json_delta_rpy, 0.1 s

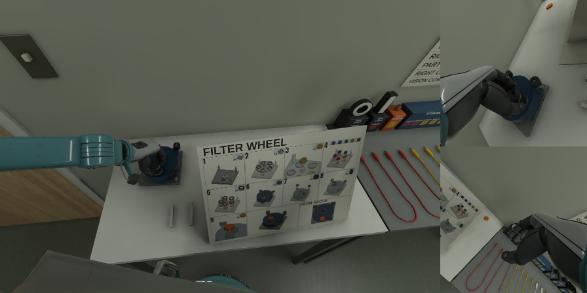R 467 -438 343, 0 0 -100, 92 39 0, 34, tips 15 22 125, 24 72 125, 6 71 125. L 418 278 81, -1 1 -100, -96 28 1, 27, tips 17 -27 124, 24 -68 126, 6 -68 125. Base. Head 10 52. Camera 121 14 621, 60 11 -79, 18 -98 0

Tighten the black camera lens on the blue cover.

{"left": {"rotation": {"roll": -0.1, "pitch": 0.0, "yaw": -6.0}, "grip": 0.12}}
